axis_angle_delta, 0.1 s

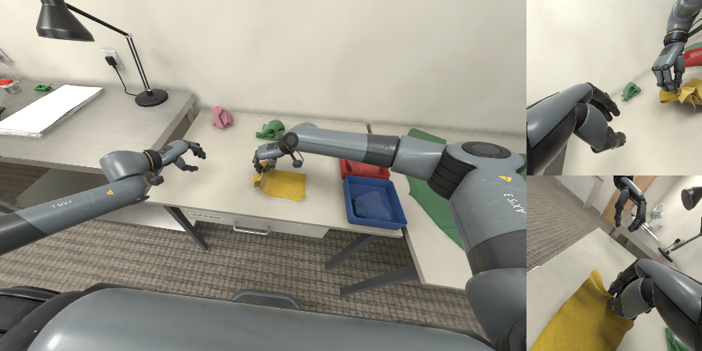R 570 54 884, 2 13 -99, 10 99 13, 0, tips 17 41 122, 24 58 125, 6 55 123, -14 42 56. L 524 282 952, 32 -33 -89, -85 30 -42, 31, tips 16 -23 124, 26 -70 125, 6 -71 125, -15 -71 121. Base. Head 6 52. Camera 125 8 1418, 61 6 -79, 10 -99 0

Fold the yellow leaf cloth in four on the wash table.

right position: -0.1 -1.5 1.0; rotation: 0.96 0.11 0.24 2.1; thumb: 0.5 3.1 -1.7; index: -0.2 -1.9 -0.8; middle: 0.0 -1.4 -0.8; ring: 0.0 0.0 0.0
left position: 0.0 0.0 0.0; gripper: 3.1; thumb: 0.0 0.0 0.0; index: 0.0 0.1 0.0; middle: 0.0 0.0 0.0; ring: 0.0 0.0 0.0
head: -0.1 0.0
